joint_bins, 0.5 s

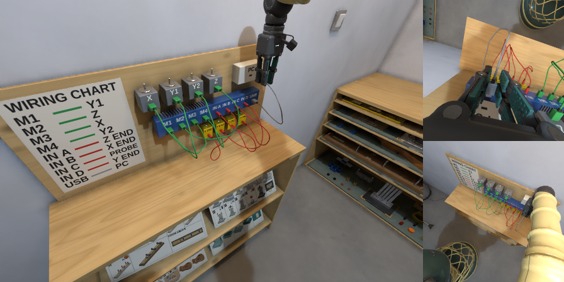R joints 154 26 1 92 -26 -63 2, 748 -449 1114, 0 0 -100, 0 100 0, 19. Torso joints 585. Camera 278 96 1387, 64 -42 -64, -55 -84 1

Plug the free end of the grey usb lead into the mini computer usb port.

125 128 129 124 129 127 127 0 128
